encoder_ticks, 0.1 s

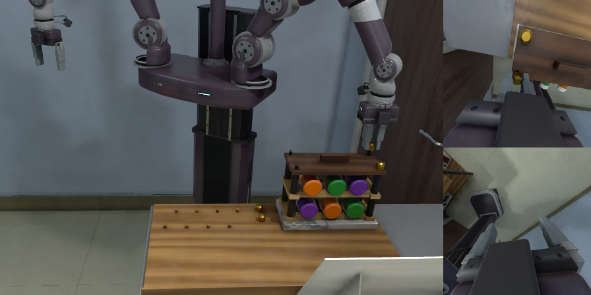R joints 65 16 13 109 0 42 -65, 213 -511 317, 0 0 -100, 0 -100 0, 94. L joints 86 27 22 98 -1 33 -54, 87 579 230, -1 0 -100, 52 -85 0, 21. Torso joints 882. Base. Camera 1273 692 752, -80 -40 -44, -46 89 4
2784,2232,2195,3289,2048,2524,1312,94,3026,2359,2297,3164,2040,2419,1433,21,882,0,0,2048

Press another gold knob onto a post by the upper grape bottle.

2784,2232,2196,3290,2048,2523,1312,94,3027,2360,2298,3164,2040,2417,1432,0,882,0,0,2048
